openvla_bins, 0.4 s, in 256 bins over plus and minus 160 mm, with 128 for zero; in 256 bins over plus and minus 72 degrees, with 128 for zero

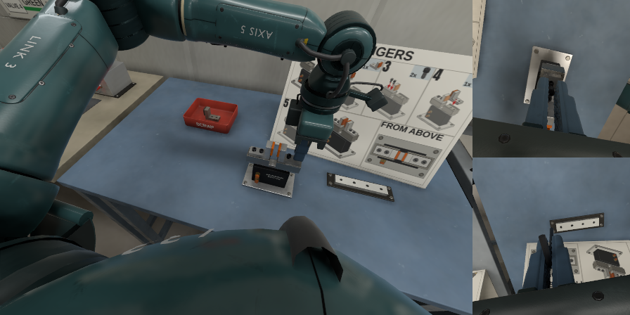R 364 -18 242, 0 65 76, -98 -17 14, 5. L 135 -11 401, 0 64 77, -30 73 -61, 9. Base. Head 17 50. Camera 1280, 0 -64 -76

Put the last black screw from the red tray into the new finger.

128 128 128 128 128 128 0 128 132 132 128 128 128 0 128 128 128 128 128
